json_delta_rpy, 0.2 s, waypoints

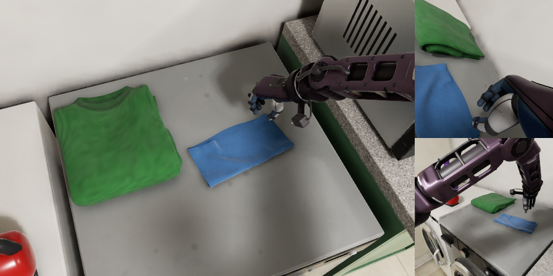R 407 -547 97, 0 0 -100, 98 -19 0, 18, tips 12 24 105, 18 54 106, 4 55 105, -11 55 102, -23 57 91. Camera 345 -57 781, 18 -48 -86, -91 -42 4

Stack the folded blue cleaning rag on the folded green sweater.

{"arm": {"position": {"x": 5.0, "y": 19.7, "z": 30.4}, "rotation": {"roll": 0.1, "pitch": 0.0, "yaw": 9.5}, "grip": 0.23, "thumb": {"thumb_x": 0.2, "thumb_y": -0.1, "thumb_z": -0.2}, "index": {"index_x": 0.4, "index_y": -0.2, "index_z": 0.3}, "middle": {"middle_x": -0.1, "middle_y": 1.0, "middle_z": 0.4}, "ring": {"ring_x": 0.2, "ring_y": -0.5, "ring_z": -0.1}, "little": {"little_x": 0.1, "little_y": 0.0, "little_z": 0.0}}}
